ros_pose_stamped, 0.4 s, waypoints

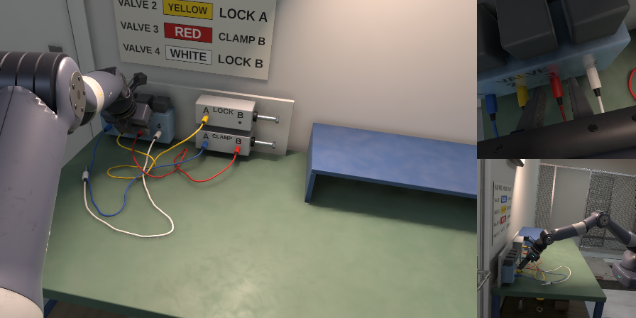R 811 187 63, 58 2 -81, 2 -100 0, 31. Base. Camera 33 -210 555, 82 13 -56, 19 -98 6
pose: {position: {x: 0.8106, y: 0.1874, z: 0.0628}, orientation: {x: -0.952, y: -0.011, z: -0.306, w: 0.005}}
gripper: {position: 0.0310}
base: {forward: 0.0000, left: 0.0000, turn_left: 0.000}

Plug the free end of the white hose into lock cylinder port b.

pose: {position: {x: 0.8071, y: 0.1873, z: 0.0665}, orientation: {x: -0.952, y: -0.011, z: -0.306, w: 0.005}}
gripper: {position: 0.0343}
base: {forward: -0.0002, left: 0.0000, turn_left: 0.000}
